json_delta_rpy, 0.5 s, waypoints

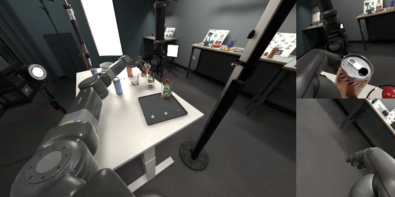R 357 -428 300, 0 0 -100, 100 0 0, 96, tips 15 -12 123, 21 106 124, 4 106 125, -13 107 122, -28 104 102. L 688 594 129, 49 -21 -84, -83 -41 -38, 42, tips 16 -17 124, 24 -73 125, 6 -75 125, -10 -42 56, -22 -41 51. Base. Head 39 36. Camera 94 57 461, 59 52 -63, 63 -77 -4

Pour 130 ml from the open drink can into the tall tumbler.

{"right": {"position": {"x": -0.4, "y": -0.5, "z": -0.2}, "rotation": {"roll": 0.0, "pitch": -0.1, "yaw": 0.0}}, "left": {"position": {"x": 1.0, "y": 6.5, "z": 1.3}, "rotation": {"roll": 17.2, "pitch": -2.6, "yaw": 0.2}, "grip": 0.29, "thumb": {"thumb_x": 0.0, "thumb_y": -26.0, "thumb_z": -6.0}, "index": {"index_x": -1.5, "index_y": 12.7, "index_z": -2.8}, "middle": {"middle_x": -0.4, "middle_y": 13.7, "middle_z": -4.1}, "ring": {"ring_x": -0.5, "ring_y": 0.5, "ring_z": 0.4}, "little": {"little_x": 0.8, "little_y": 0.9, "little_z": 0.8}}, "head": {"pan": -0.1, "tilt": -0.1}}
